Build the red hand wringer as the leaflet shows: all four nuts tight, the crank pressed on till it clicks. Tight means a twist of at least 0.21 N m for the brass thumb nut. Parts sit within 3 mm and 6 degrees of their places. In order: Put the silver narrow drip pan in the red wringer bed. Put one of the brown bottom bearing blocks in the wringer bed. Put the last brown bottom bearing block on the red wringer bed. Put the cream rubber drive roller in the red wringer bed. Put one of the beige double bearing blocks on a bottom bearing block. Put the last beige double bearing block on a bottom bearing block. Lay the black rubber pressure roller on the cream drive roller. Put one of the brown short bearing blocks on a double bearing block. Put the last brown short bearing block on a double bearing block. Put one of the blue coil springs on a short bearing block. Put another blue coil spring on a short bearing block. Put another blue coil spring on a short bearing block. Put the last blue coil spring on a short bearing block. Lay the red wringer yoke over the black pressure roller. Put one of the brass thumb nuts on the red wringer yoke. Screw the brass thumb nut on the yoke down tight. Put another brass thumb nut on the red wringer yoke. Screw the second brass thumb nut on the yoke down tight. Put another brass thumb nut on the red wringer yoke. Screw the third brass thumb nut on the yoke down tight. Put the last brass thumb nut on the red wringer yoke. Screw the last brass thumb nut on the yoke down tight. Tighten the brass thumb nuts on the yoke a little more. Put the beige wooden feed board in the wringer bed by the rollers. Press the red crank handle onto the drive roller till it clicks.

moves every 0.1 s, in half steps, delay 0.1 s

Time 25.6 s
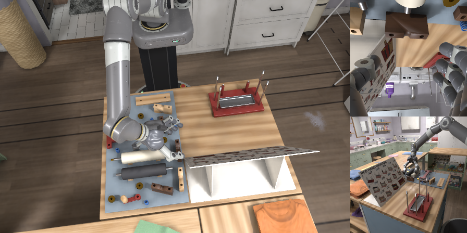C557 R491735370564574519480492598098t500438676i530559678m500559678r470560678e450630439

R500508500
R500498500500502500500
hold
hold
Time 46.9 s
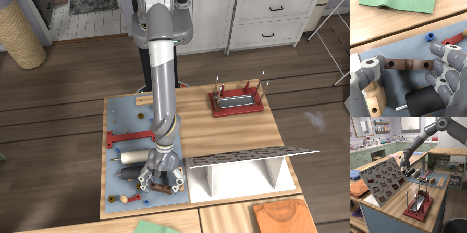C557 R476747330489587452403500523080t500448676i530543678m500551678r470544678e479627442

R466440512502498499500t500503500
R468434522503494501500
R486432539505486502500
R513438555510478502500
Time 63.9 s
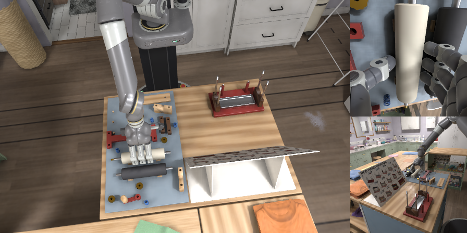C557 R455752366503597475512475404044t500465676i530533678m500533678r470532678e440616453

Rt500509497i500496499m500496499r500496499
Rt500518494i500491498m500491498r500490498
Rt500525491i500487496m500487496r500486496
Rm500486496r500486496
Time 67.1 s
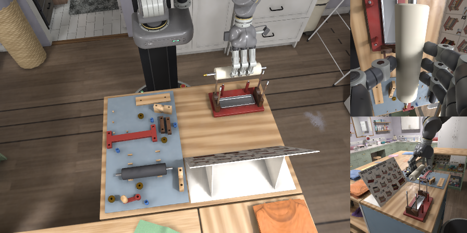C557 R554697432503597474513474404040t500468675i530531678m500531678r470531678e475587497

R528578519e530520454
R514582512e529520457
R507584506e530522459
R503584503
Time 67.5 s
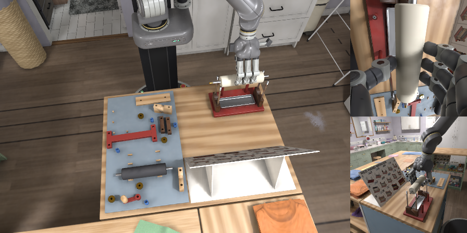C557 R560715435503597475513475404040t500468675i530531678m500531678r470531678e482592485

R502582504
R501570502
R498554501
R496528500
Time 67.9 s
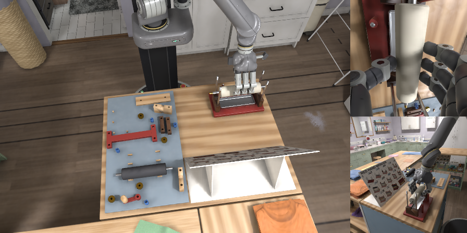C557 R561732435503597475513475404039t500468675i530531678m500531678r470531678e490598477

hold
R497496499
hold
R499500498
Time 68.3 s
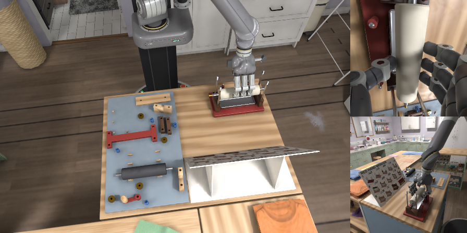C557 R561734435503597475513474404039t500468675i530531678m500531678r470531678e491599475

R498504501
R498510501
R498508501
R501504502
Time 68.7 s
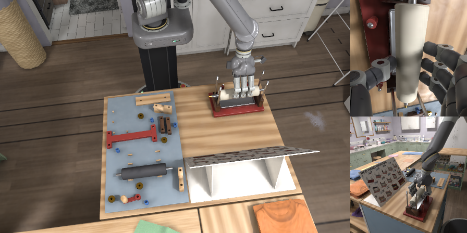C557 R561736435503597475513475404039t500468675i530531678m500531678r470531678e492600475

R501502502
R500504500
R501504502
R501504502t500523493i500486496
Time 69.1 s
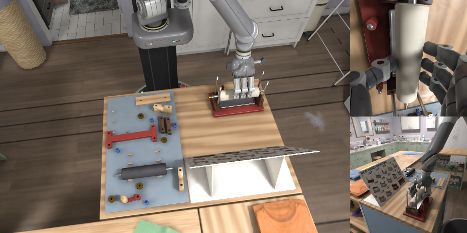C557 R561738435503597475513474404039t500468675i530531678m500531678r470531678e493601474

hold
R497498499
hold
hold
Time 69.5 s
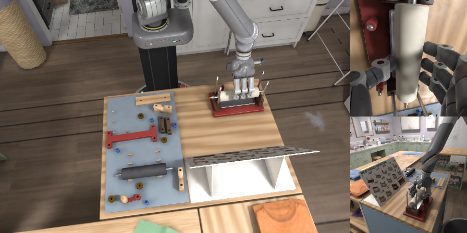C557 R561738435503597475513474404039t500468675i530531678m500531678r470531678e493601474

R501508502
R499516503
R498516501
R500510500
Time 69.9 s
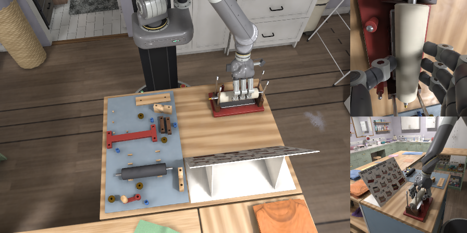C557 R561741435503597475513475404039t500468675i530531678m500531678r470531678e494602473

R500508500
R500506500
hold
hold
R500502500t500512497i500493499m500494499r500493499
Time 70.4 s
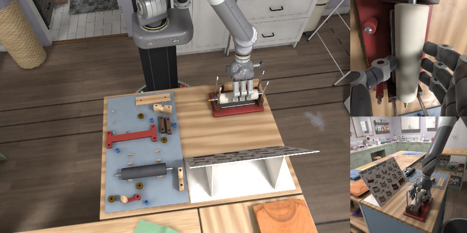C557 R561743435503597475513474404040t500468676i530531678m500531678r470531678e495603472

Rt500499500i500499500m500499500r500499500
Rt500498500i500501500m500501500r500501500
R500504500501500502500t500497500i500503500m500503500r500503500
Rt500497500i500504500m500504500r500504500
R498502501t500494500i500506500m500506500r500506500
Rt500495500i500505500
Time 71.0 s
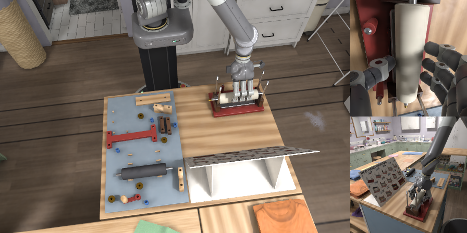C557 R561743435503597475514475404047t500464676i530535678m500535678r470534678e496603472

Ri500503500
Rm500501500
hold
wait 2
R500492500
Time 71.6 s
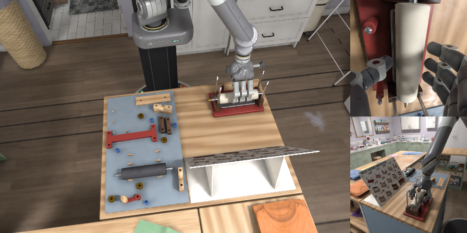C557 R561743435503597475514475404055t500460676i530538678m500538678r470538678e496603472

R500480500
R500468500
R500464500
R500472500
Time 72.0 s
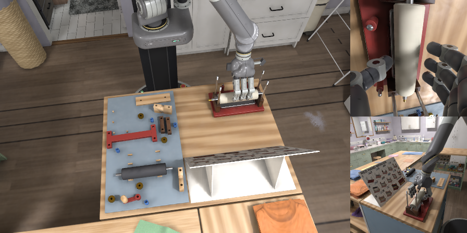C557 R561738435503597475514475404055t500460676i530538678m500538678r470538678e494601473

hold
hold
R500500500
hold
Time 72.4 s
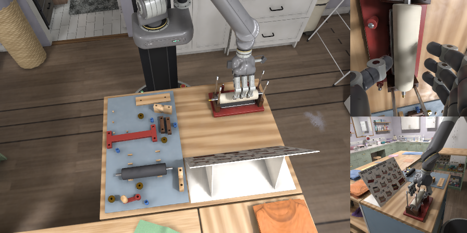C557 R561736435503597475513475404055t500460676i530538678m500538678r470538678e492600475

R500486500t500491500i500508500m500508500r500508500
R499462498t500483500i500517500m500517500r500517500
R497438499t500480500i500520500m500520500r500520500
R497420497t500485500e461474530
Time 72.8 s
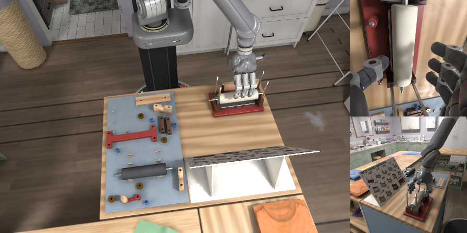C557 R561730435503597475514475404076t500450676i530549678m500549678r470549678e490598477

R493414494502500499500
R487416486
R480418478503500497500
R468420472504502494500
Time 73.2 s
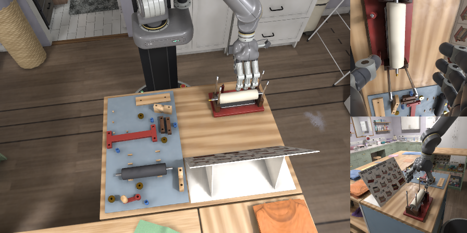C557 R559711433504597475513475404097t500439676i530559678m500559678r470559678e482592485

R452434455506502493500
R435458436507500491500
R420490421508500488500
R412518412510500487500
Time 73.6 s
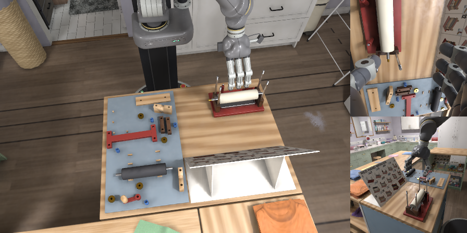C557 R547699422511597479511478403097t500439676i530559678m500559678r470559678e473588494

R409532406511500484500
R410534404509500485500e449522437
R409534406509500485500
R408536409509502485500
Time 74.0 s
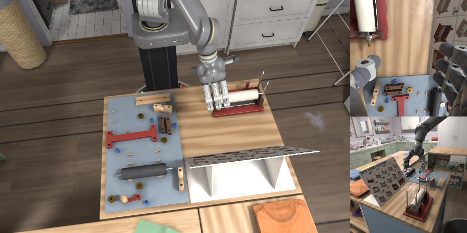C557 R527706402522597486510484402097t500439676i530559678m500559678r470559678e463591485

R408538409509502485500
R407538407509500485500
R407536407507500486500
R410536408507502486500
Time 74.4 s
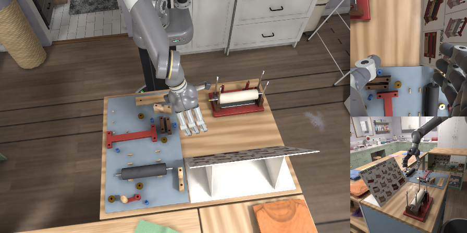C557 R506714382533594493508490401097t500439676i530559678m500559678r470559678e448601468

R413534409509502485500e431578432
R413534409509500485500
R417536409507500486500
R431538412507502486500
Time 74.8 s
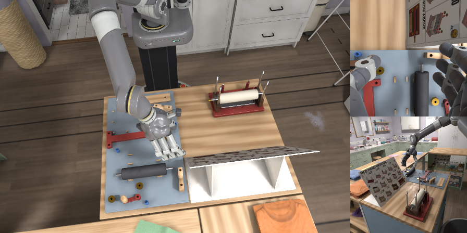C557 R486722362543590500507496400097t500439676i530559678m500559678r470559678e434618453

R463542420506502489500
R501546432504500494500
R538544447501500497500
R560542459
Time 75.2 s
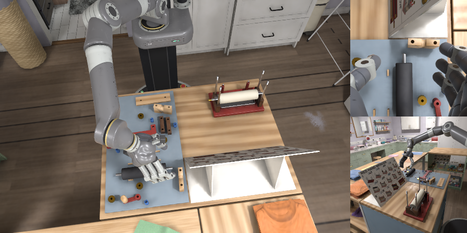C557 R480731346550586504507501400097t500439676i530559678m500559678r470559678e432640439

R564536468
R555530476
R537518484
R517506493
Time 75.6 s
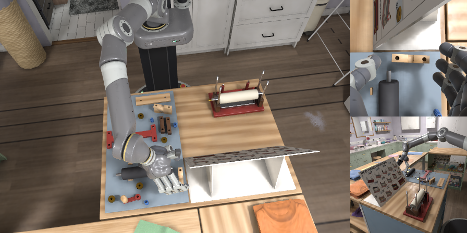C557 R492739339550587504507501400097t500439676i530559678m500559678r470559678e441651431

hold
hold
hold
hold
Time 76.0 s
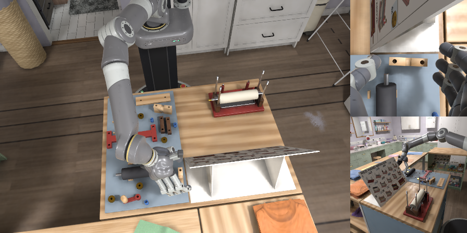C557 R493739338550587503506500400097t500439676i530559678m500559678r470559678e443652430

R500518500501500497500
R500536500
R500542500
R502538499
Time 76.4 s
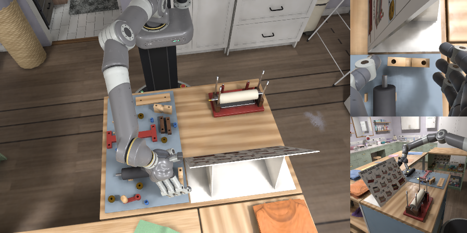C557 R493745338551586504507501400097t500439676i530559678m500559678r470559678e442655430

R500528500
R500518500
R498510501
R500506500
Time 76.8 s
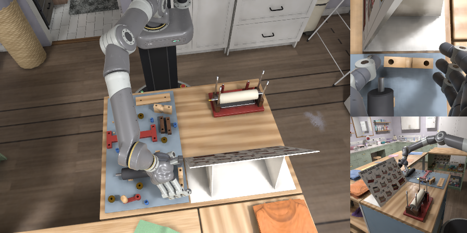C557 R493750338551586504507501400097t500439676i530559678m500559678r470559678e442658429

R500504500
hold
hold
hold
R502498499t500507500i500491500m500491500r500492500
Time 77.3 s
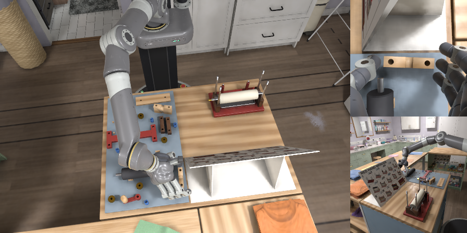C557 R493751338551586504506501400097t500439676i530559678m500559678r470559678e442659428

Ri500489500m500489500r500489500
Rt500505500i500495500m500495500r500495500
Ri500496500m500496500r500495500
Rm500501500
Rt500504500m500501500
Rt500505500
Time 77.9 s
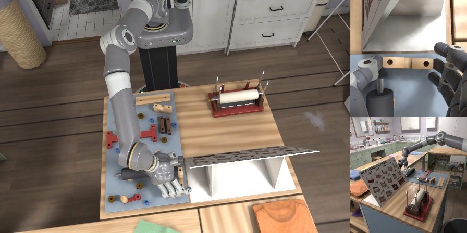C557 R493751338551586504506501400084t500444676i530550678m500551678r470549678e443659428

Ri500498500m500497500r500498500
Rt500513499i500493500m500491500r500493500
Rt500521497i500488499m500486499r500488499
Rt500518498i500491499m500488499r500491499
Rt500513498i500493499m500485499r500494499
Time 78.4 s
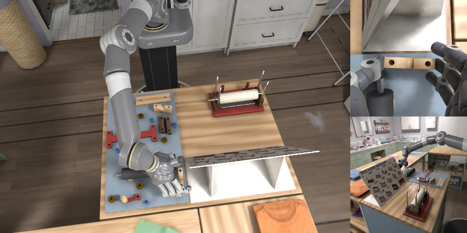C557 R493751338551586504506501400079t500450676i530543678m500553678r470543678e443659428

Rt500507499i500499500m500486499r500499500
Rt500503500i500502501m500487500r500502501
Rt500502500i500504501m500488500r500503501
Rt500501500r500503500
Ri500503500m500490500r500503500
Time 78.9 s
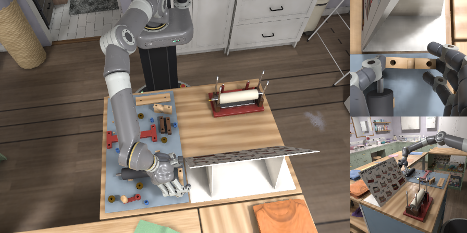C557 R493751338551586504506500400079t500451676i530540678m500553678r470539678e443658428

R499492503t500501500m500492500
R499474503i500502500r500502500
R489454509
R472444521e469456520
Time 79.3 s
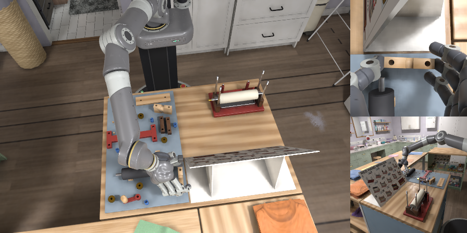C557 R493748338551586504506500400080t500448676i530542678m500552679r470542678e442657429

R461436530t500502500i500501500r500501500
R459434537
R469432544502498499500
R476432550
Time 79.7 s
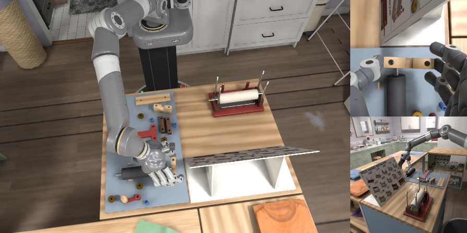C557 R486735345551586503506500400080t500447676i530543678m500551679r470543678e435644436

R491430559
R509428570m500495499
R535436581
R566448587502496499500
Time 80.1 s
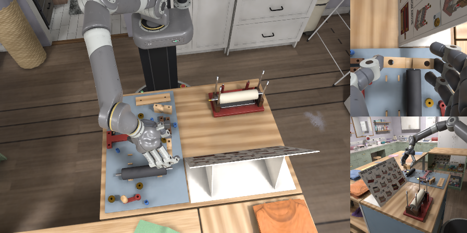C557 R484719358551586503506500400080t500447676i530543678m500551679r470543678e430627447

R586462587
R597470582e527448543
R602474580e531454537
R602476580500498500500e537458534
